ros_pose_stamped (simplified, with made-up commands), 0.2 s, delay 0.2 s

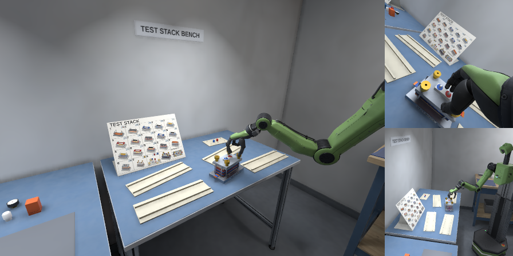R 606 -244 139, 7 2 -100, 95 -32 6, 36, tips 15 21 124, 24 72 126, 7 72 125, -10 40 66. Base. Camera 539 613 559, 32 -89 -32, -94 -34 1
pose: {position: {x: 0.6056, y: -0.2443, z: 0.1387}, orientation: {x: 0.810, y: 0.585, z: 0.037, w: 0.013}}
gripper: {position: 0.0357}
thumb: {thumb_x: 0.0148, thumb_y: 0.0213, thumb_z: 0.1243}
index: {index_x: 0.0241, index_y: 0.0720, index_z: 0.1257}
middle: {middle_x: 0.0066, middle_y: 0.0720, middle_z: 0.1250}
ring: {ring_x: -0.0097, ring_y: 0.0400, ring_z: 0.0660}
base: {forward: 0.0000, left: 0.0000, turn_left: 0.000}

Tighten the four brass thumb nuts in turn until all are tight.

pose: {position: {x: 0.6257, y: -0.2007, z: 0.1371}, orientation: {x: 0.652, y: 0.752, z: -0.050, w: 0.084}}
gripper: {position: 0.0353}
thumb: {thumb_x: 0.0145, thumb_y: 0.0214, thumb_z: 0.1243}
index: {index_x: 0.0247, index_y: 0.0720, index_z: 0.1248}
middle: {middle_x: 0.0065, middle_y: 0.0720, middle_z: 0.1258}
ring: {ring_x: -0.0097, ring_y: 0.0406, ring_z: 0.0655}
